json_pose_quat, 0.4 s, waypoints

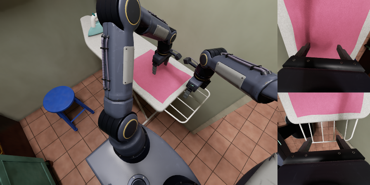R 445 113 979, 0 0 -100, 100 1 0, 84. L 470 341 944, 0 -1 -100, -100 0 0, 93. Camera 19 51 1536, 35 37 -86, 73 -69 0
{"right": {"position": [0.445, 0.113, 0.979], "rotation": [0.000, -0.704, -0.710, -0.001], "gripper": 0.084}, "left": {"position": [0.470, 0.341, 0.944], "rotation": [0.001, 0.708, -0.706, 0.004], "gripper": 0.093}}

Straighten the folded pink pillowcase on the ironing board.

{"right": {"position": [0.466, 0.183, 0.947], "rotation": [0.000, -0.701, -0.713, 0.000]}, "left": {"position": [0.467, 0.461, 0.936], "rotation": [0.003, 0.711, -0.703, 0.004], "gripper": 0.088}}
